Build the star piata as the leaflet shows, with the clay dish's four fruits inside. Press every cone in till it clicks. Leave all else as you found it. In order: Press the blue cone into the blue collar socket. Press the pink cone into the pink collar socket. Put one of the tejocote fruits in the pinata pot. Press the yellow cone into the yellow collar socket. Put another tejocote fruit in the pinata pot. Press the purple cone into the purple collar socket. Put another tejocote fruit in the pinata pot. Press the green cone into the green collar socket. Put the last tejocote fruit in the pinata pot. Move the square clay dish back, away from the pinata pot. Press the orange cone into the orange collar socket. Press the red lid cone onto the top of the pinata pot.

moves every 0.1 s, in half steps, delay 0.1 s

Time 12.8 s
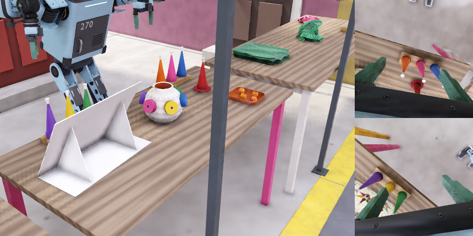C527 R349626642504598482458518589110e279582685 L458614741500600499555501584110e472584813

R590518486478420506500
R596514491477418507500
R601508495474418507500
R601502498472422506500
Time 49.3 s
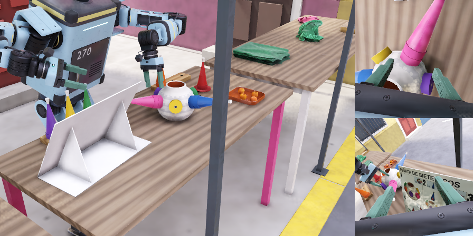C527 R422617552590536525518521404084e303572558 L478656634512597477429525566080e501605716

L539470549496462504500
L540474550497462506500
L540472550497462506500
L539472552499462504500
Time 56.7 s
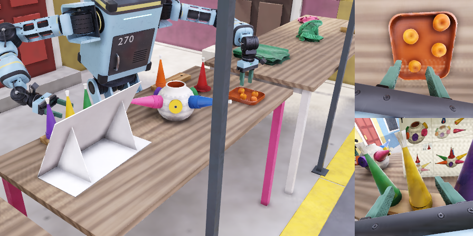C527 R385672601595521475475501403084e309609667 L593679699500600500421500439050e565611770

hold
L499500502500500500492
L496506505
L488516508
L481532513
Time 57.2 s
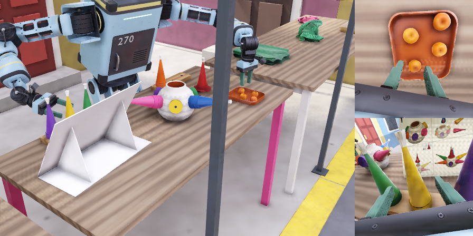C527 R385672601595521475475501403084e309609667 L591680700500600500421500439042e565612771

L478542514
L482548511
L489546504
L495536502
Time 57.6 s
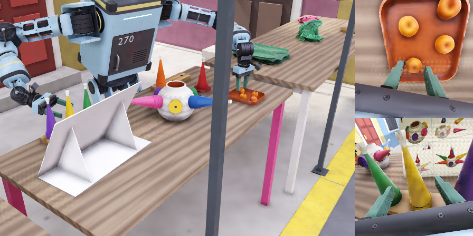C527 R385672601595521475475501403084e309609667 L588690702500600500421500439042e564615773

L500522500500500500487
L500512500
hold
hold
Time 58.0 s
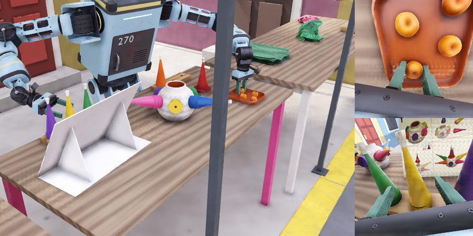C527 R385672601595521475475501403084e309609667 L588693702500600500421500439031e564617772

hold
L500494500
L500482500
L497462497
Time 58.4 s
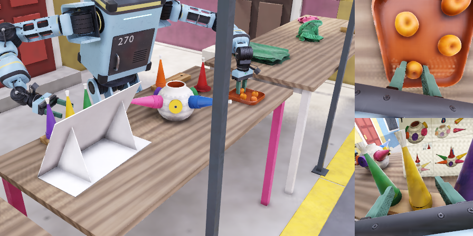C527 R385672601595521475475501403084e309609667 L588691702500600500421500439031e564616773

L491448491
L480444482
L465446471
L446454455501500503500e505482474
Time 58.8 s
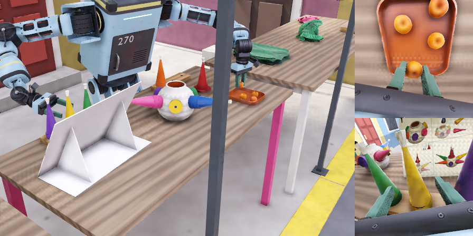C527 R385672601595521475475501403084e309609667 L583680699500600500421500439031e565612772

L433460445
L424464439
L423464438499500502500
L422466440
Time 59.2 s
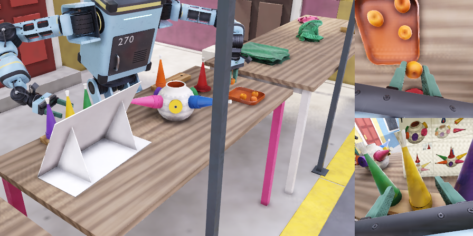C527 R385672601595521475474501403084e309609667 L570673688499600500421499439031e565610766

L420464439
L421464437
L420464439
L420466439e484486429
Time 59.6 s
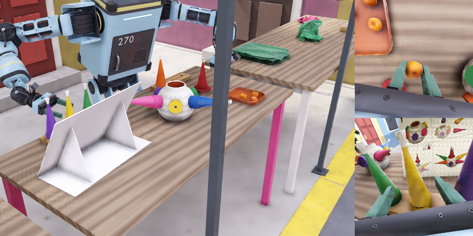C527 R385672601595521475474501403084e309609667 L553665675498600500421499439031e564610753

L418464438e480482427
L419466441499500502500
L420466444
L424464445
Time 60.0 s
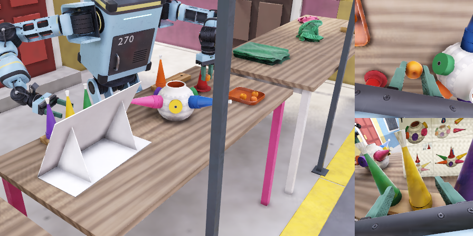C527 R385672601595521475475501403084e309609666 L533657660498600500421498439031e559606733

L425466448
L428470450498500499500
L429474452
L431478453
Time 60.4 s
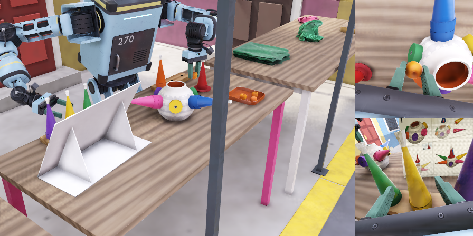C527 R385672601595521475474501403084e309609667 L517650649498600500421498439031e551603719

L434484457499500497500
L439490461
L447494467
L462496476500498500500
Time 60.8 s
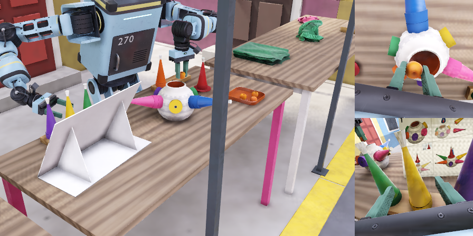C527 R385672601595521475474501403084e309609667 L506648642499600500421499439031e544602710

L476498485
L490500493500500500500
hold
hold
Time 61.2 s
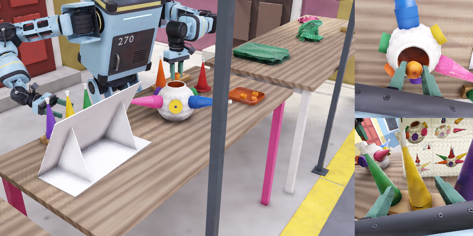C527 R385672601595521475474501403084e309609667 L501647639500600500421500438031e539601706

R505508498498500499496 L500508500
R511518496 L500518500
R514524493 L499528502501500498500
R514526493e505536502 L499530502
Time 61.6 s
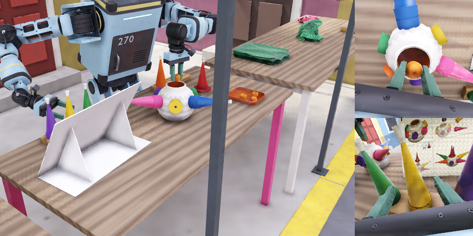C527 R387675600595520475475500403080e310612665 L501651639500600500421500438031e539603706

R514524493e513576539 L497532501
R514526493497500501494e526612569 L497536501
R519534493e543624566 L499552502
R519542493e550610545 L499570502
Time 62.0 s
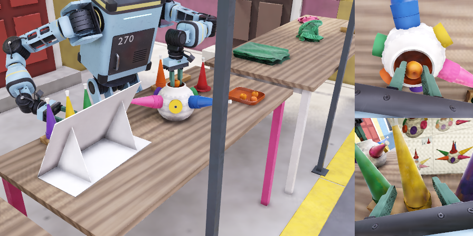C527 R390680599595520475475499403074e313626673 L501658639500600500421500438031e539605706

R516534494e541574525 L501570498
R511524496502500501470e525540512 L500564500
R504512500e512518503 L500548500
R500506500 L499534502
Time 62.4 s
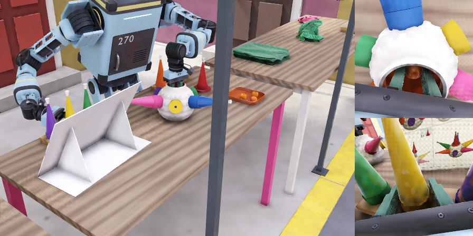C527 R393686598595520475475500403057e322644679 L501673639500600500421500438031e538614706

L500516500
L501506498500500500507
R497498501 L501504498
R497488501e486480496 L498500499
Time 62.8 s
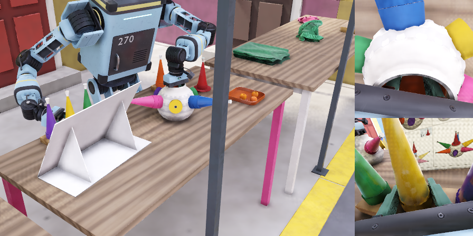C527 R393686598595520475475500403056e322644679 L501676639500600500421500438038e537615707

R499468502e476462491 L500488500
R504452502501500503500e470448489 L500472500
R509442504505502504500e467436491 L500448500
R516434503509504504500e468432488 L500426500
